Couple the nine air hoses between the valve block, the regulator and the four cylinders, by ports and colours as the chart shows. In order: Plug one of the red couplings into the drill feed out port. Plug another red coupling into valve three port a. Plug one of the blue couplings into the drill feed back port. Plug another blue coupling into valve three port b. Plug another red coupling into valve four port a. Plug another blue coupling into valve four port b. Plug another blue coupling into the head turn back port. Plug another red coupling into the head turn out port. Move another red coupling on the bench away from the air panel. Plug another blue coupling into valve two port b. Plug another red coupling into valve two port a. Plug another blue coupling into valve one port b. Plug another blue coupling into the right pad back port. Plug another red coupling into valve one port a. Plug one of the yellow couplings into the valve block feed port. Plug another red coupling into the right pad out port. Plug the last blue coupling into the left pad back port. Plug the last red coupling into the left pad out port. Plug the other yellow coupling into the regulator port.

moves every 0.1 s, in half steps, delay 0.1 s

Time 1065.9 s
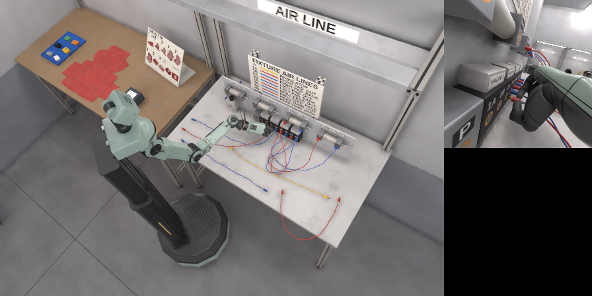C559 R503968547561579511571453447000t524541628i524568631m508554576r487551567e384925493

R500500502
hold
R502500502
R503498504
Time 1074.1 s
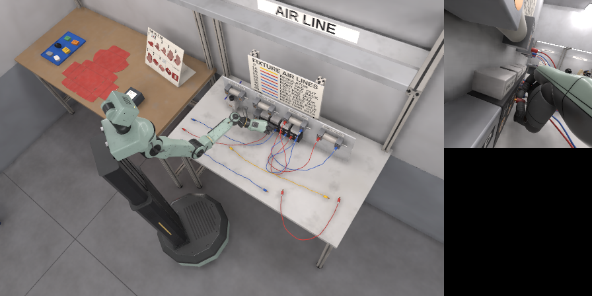C559 R506968551560579511570454446000t516543626i524568631m508554576r487551567e389921498

R505504507t508515494i504483490m500500499
R505504505t508512496i503486493
R503504506t507510497i502489494
R501504504t506508497i501490494
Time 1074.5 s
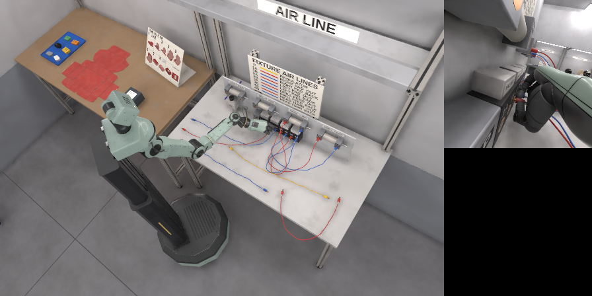C559 R505968551560579511571454446000t518543627i527568631m508554575r487551567e388922497

Rt505507498i500491495
Ri502491495
R503504504t504506498i501492496m500500501
hold
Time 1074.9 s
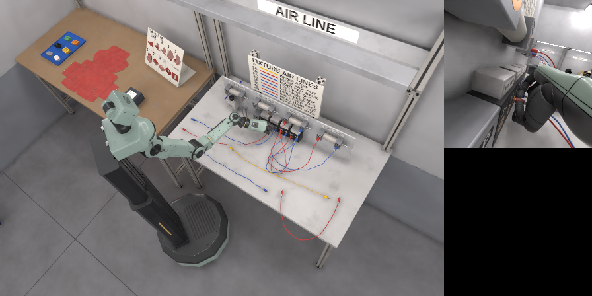C559 R505968551560579511571454447000t519542627i525568631m508554575r487551567e388922497

hold
Rt503506499
Rt502503499i501495498
R502502502t500501500i500499500
R500502500t500499500i500501500
hold
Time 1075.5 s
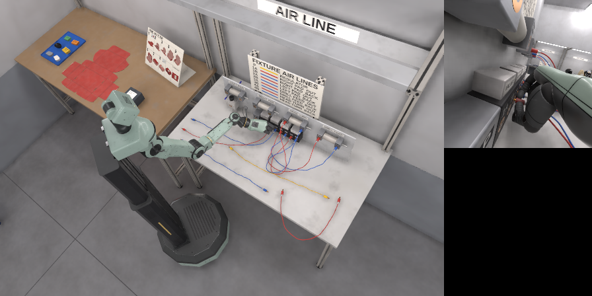C559 R505968551560579511571454447001t519541627i524569632m508554576r487551567e388922497

Rt500499500i500501500
Rt500499500i500501500
Rt500495500i499504499
Rt502493501i499507499m500499505r500498505
Rt503495501m500498509r500499506
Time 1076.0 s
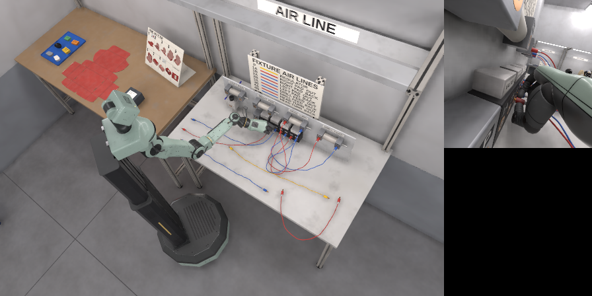C559 R505968551560579511571454447008t519536627i524574630m508554577r487551568e388922497

Rt503499501i500503500m500498509r500499506
Rt502502500m500500507r500499507
Rt501503500i500499500m499501505
Rr500499504
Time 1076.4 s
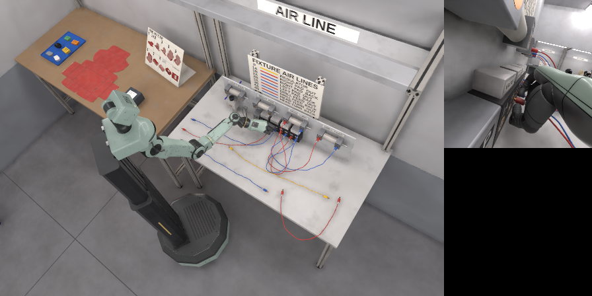C559 R505968551560579511571454447009t522536628i524576630m508552588r487549578e388922497

Rm500500502
R500500498r500500501
R499500496r500500501
R497502494
R497502494500502498500
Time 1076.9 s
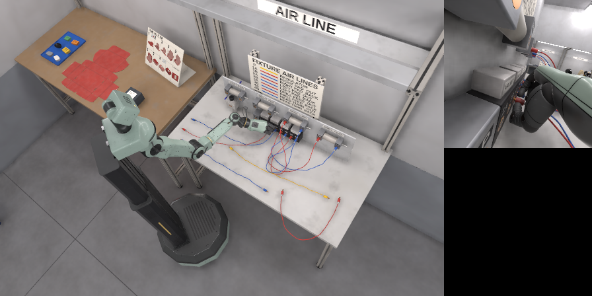C559 R505968550560579511571454447007t522538628i524576630m508552589r487549579e388922497

R497502492
R499502494
R499502492
R497500494
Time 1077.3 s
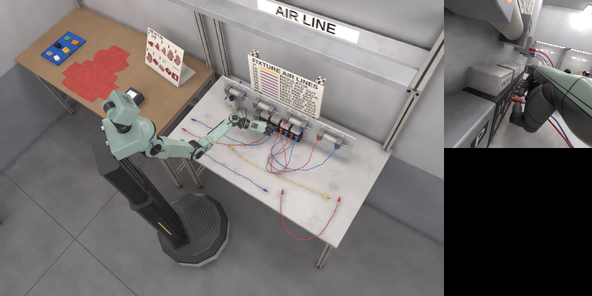C559 R505969549561579511570453446007t522538628i524576630m508552589r487549580e387923496

R497500496
R500500498
hold
hold
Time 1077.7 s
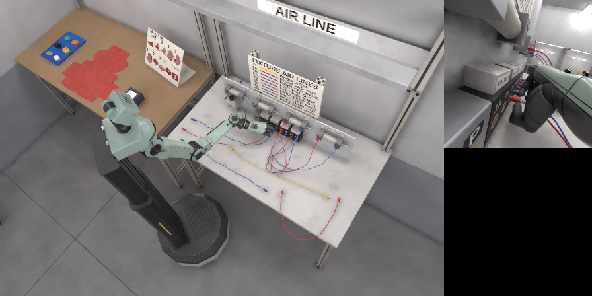C559 R504969548561579511570453446008t522537628i524576630m508552589r487549580e387923495

R500500502502500500500i500499500
R503500504t500503500i501496500
Rt500504500i501495500
Ri501495500
Rt500497500i500495500
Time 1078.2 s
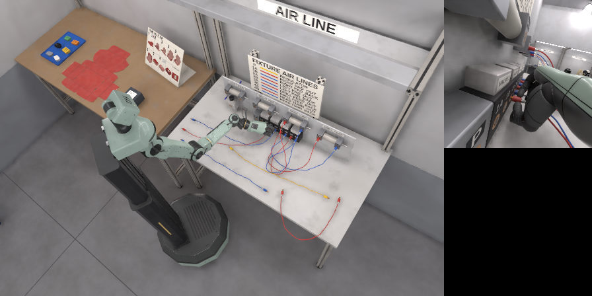C559 R504969549561578511570453446003t522540629i525571631m508552589r487549580e387923496

Rt500497500i500495500
Rt500502499i500498499
Rt501510496i501493495m500500497r500500497
Rt502517493i503487492m500499496r500500496
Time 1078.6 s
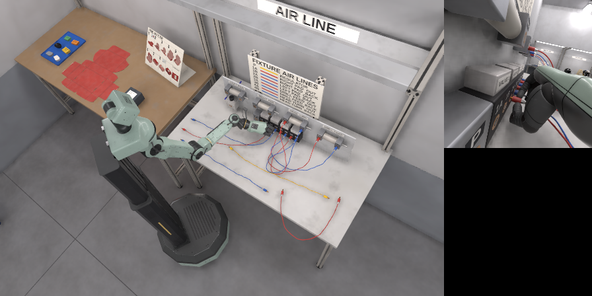C559 R505969549561578511570453446002t522539628i525568630m508552589r487549579e387923496

Rt502517492i503486491
Rt502517492i503484491m500500496r500500497
Rm500500496r500500497
Rm500500496r500500497
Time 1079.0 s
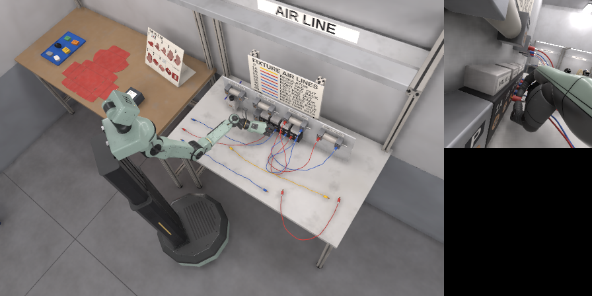C559 R505969549561578511570453446000t522541628i525568630m508552583r487549574e387923496

Rm500500496r500501497
Rt503519490i504482489m500500496r500501497
Rt504521488i505480487m500500496r500501497
R500500502t504522488i505479487m500501497r500501497
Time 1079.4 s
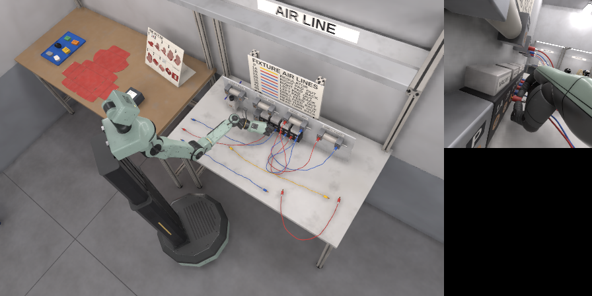C559 R505969549561578511570453446000t522542627i525567630m508552578r487550570e387923496

R501498504
R503498506t504522488m500502499r500501498
R503500508
R506500509
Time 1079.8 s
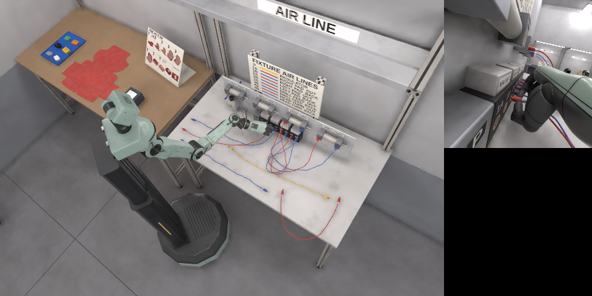C559 R505969549561578511570453446000t521542627i525567630m508554576r487551568e387923496

hold
R506500511
R508500513
R509500515
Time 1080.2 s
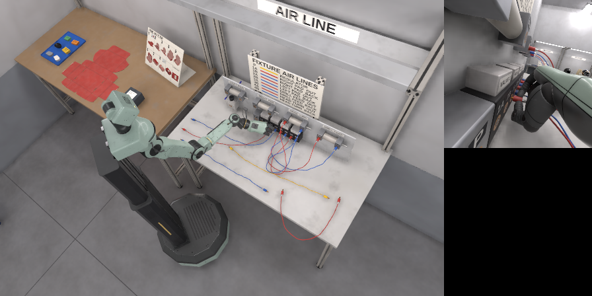C559 R505969549561578511570453445000t521542627i525568630m508554576r487551568e388922497

R509500517
R511498518
hold
R514500520
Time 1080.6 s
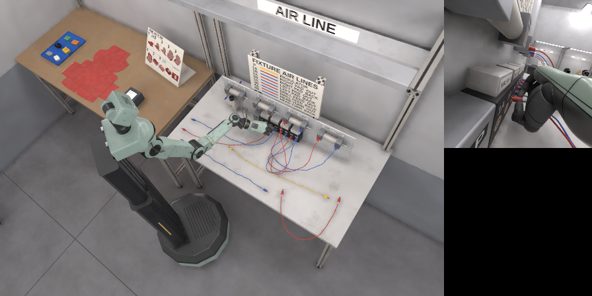C559 R505969549561578511569453445000t520542627i525568630m508554576r487551568e388922497

R514500522
R514500524
R516500524
R517498526
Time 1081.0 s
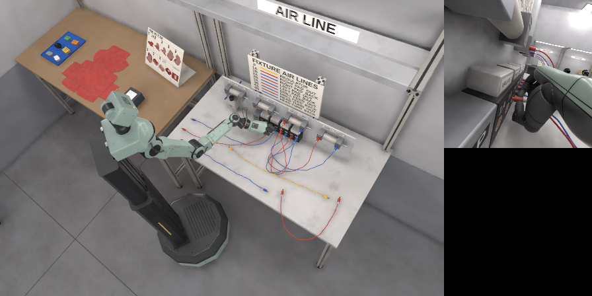C559 R505969549561578511569453445000t519543626i525568629m508554576r487551568e389921498

R517498526
R519498527
hold
hold
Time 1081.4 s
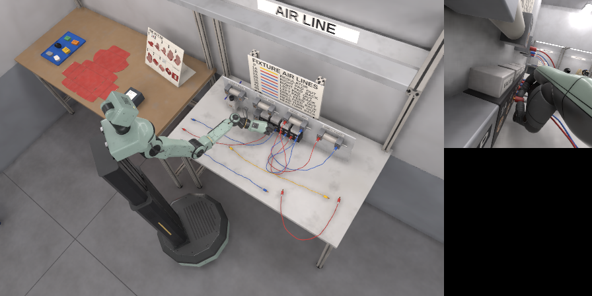C559 R506969550562578511569453445000t517543626i525567629m508554576r487551568e389921498

hold
R517500526
R515500526
hold
R515500528
hold
R513500528
R513502530
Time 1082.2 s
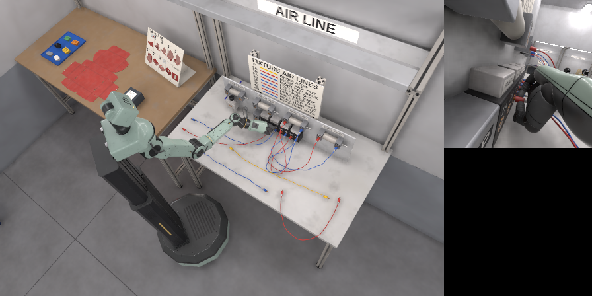C559 R506969550562578511569453445000t517543626i525568629m508554576r487551568e389921498

hold
hold
R510502525
hold
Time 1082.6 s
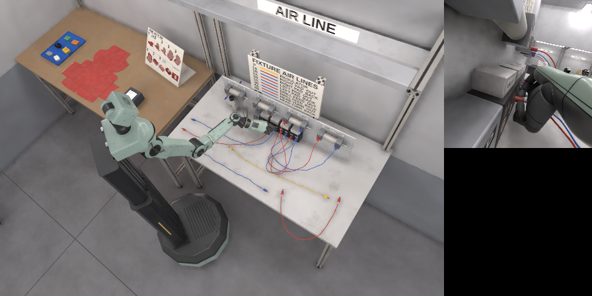C559 R506969551562578511569453445000t517543626i525568629m508554576r487551568e390920499

hold
R503502518
R498502511
R497502507
R494502503
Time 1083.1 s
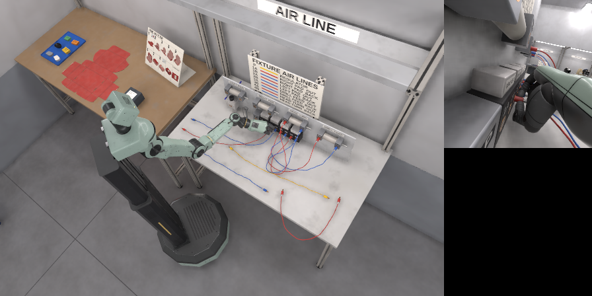C559 R506969551562578512569453445000t519543626i525568630m508554576r487551568e389922498

R494502503498500500500
hold
R496502503
hold
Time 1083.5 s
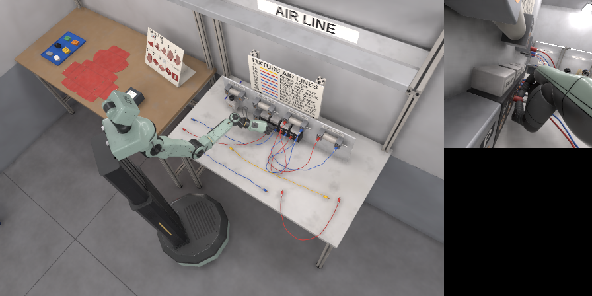C559 R505969551561578511569453445000t520543627i524568630m508554576r487551568e388922498

hold
R496502499
R495502497
R493502497
R493502495t504522488i505478485r500501500
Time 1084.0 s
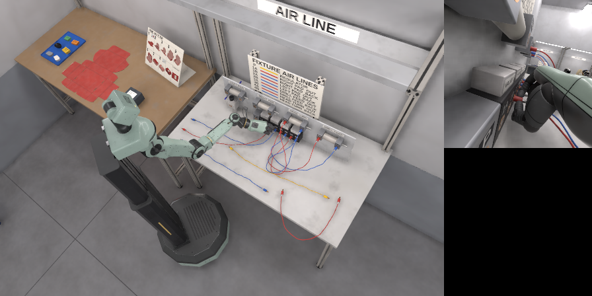C559 R505969550561578511569453445000t520542627i524568631m508554576r487551568e388922497

hold
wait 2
R495502497t502511495i502488493
Rt501500500i500499500
R495504497t500499500i500501500
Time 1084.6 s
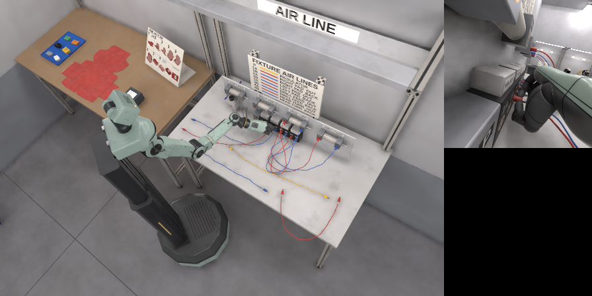C559 R505969550561578511569453445000t520542627i524568631m508554576r487552568e388922497

hold
Rt500500499i500500499
Rt500499499i500500499
Rt500495500i500504499m500500501
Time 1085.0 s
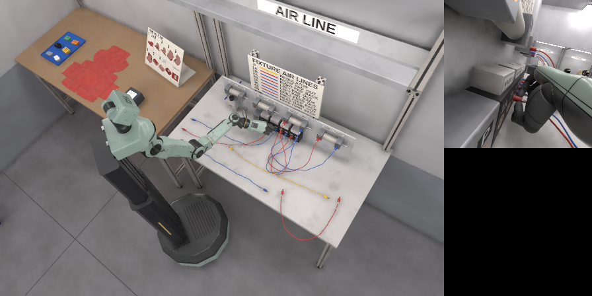C559 R505969550561578511570453446003t520540627i524571631m508554576r487552568e388922497

Rt501490503i499510499m500499506r500498505
Rt502490502i499513499m500498509r500497508
Rt502495501i499507500m500498509r500497508
Rt501500500i500501501m500500507r500499506
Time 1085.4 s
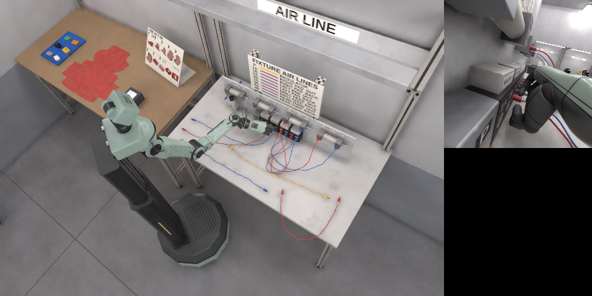C559 R505969550561578511570453446018t522531629i523582630m508552583r487549574e388922497

Ri500498501r500500504
Rr500500503
R497498496m500500501
R492498491
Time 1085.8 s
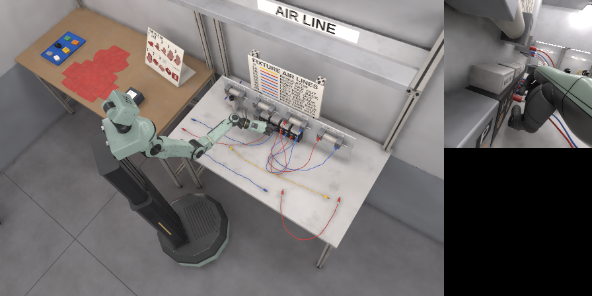C559 R505969550561578511570453446016t522531629i523581631m508552589r487548579e387922497

R491498485
R493498485
R498498486
R500502488
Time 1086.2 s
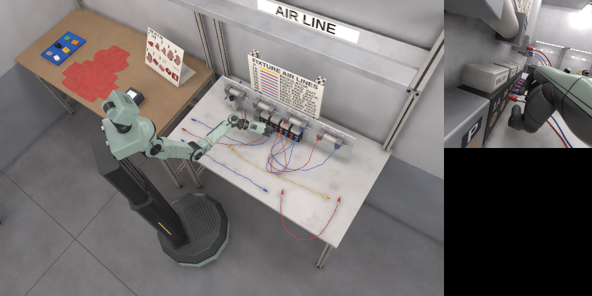C559 R503969547561578511570453446016t522532629i523581631m508552589r487548579e385925494

R503500491
R505500495
R504500497
hold
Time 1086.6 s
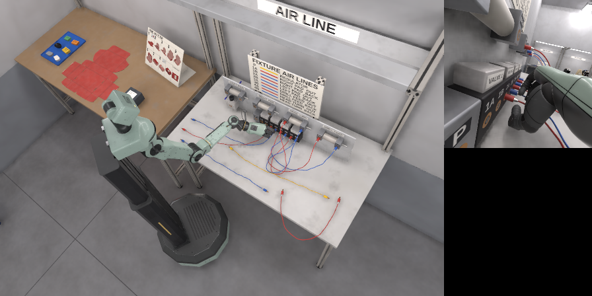C559 R504969545561578511570453446016t522532629i523581631m508552589r487548579e385925493

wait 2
R502502500
hold
R502502500
R504502501
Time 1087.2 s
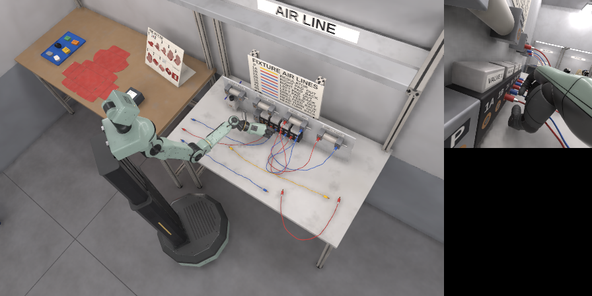C559 R504969545561578511570453446016t522532629i523581631m508552589r487548579e385925493

R505502503
hold
R503502504i499501500
R505504505
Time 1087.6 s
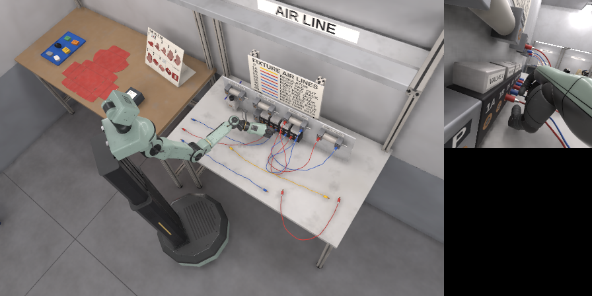C559 R504969546562578511569453446015t522532629i523580630m508552589r487548579e386924494

hold
R505502505i499502501
R507502507
hold
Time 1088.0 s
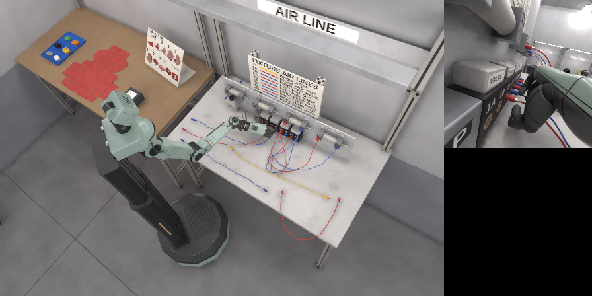C559 R505970546562578511569453445016t522532629i523580629m508552589r487548579e386924494

R508502509i499502502
R510504510
R510504510
R510504510i499502503
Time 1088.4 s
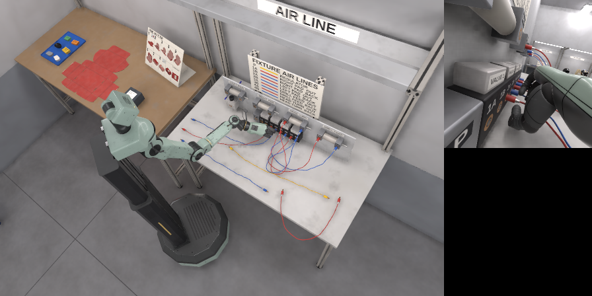C559 R505969546562578510569453445016t522532629i523580629m508552589r487548579e387923495

R512504512i499503503
R513506514
hold
R515506516i499504504
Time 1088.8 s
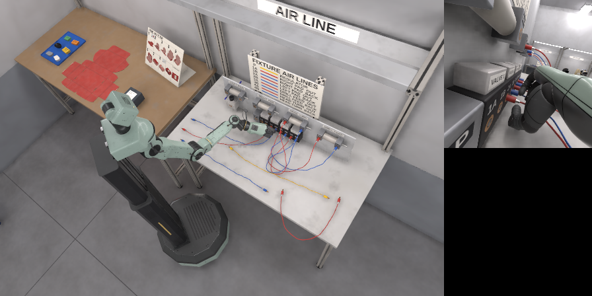C559 R505969546562578510568452445016t522532629i523580629m508552589r487548579e387923495

hold
R505504503500500500500
R505504503498498502500
Ri499504503
hold
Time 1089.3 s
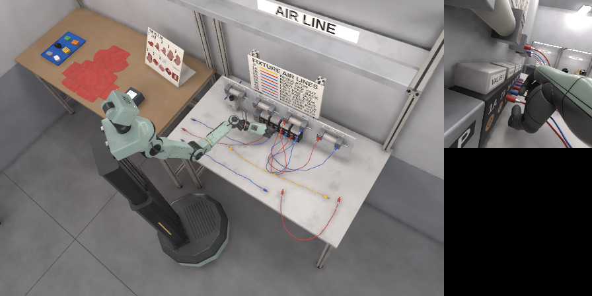C559 R505969546562577510568452445016t522532629i523581630m508552589r487548579e387924495

hold
hold
R498498498t500502500i500499501
R486490490501496504500t500502499i500498499
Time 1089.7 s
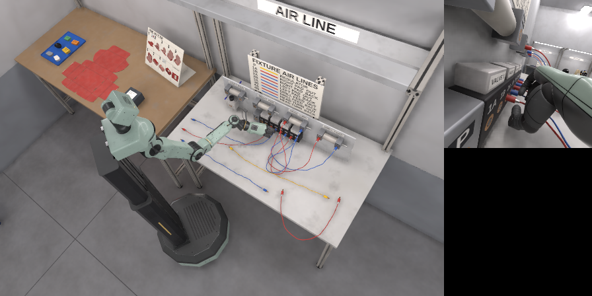C559 R504969546562578510568452445016t522532629i523581632m508552589r487548579e386924494

R474478478499490504500t501506498i502492496m500500498r500500498
R465464472499486504500t501510497i502489495m500500496r500500496
R458456471499484506500t500500501i500500501m500500501r500500501
R455456473499482506500i499504502
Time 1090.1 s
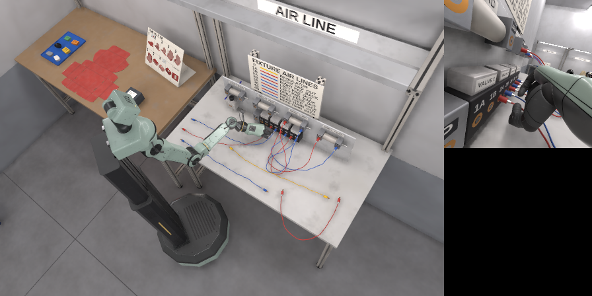C559 R498963541558580514574454451004t523539627i524572628m508552586r487548577e377930484

R451456476499480506500
R444452479499480506500
R434450483499478508500
R427452490499478508500
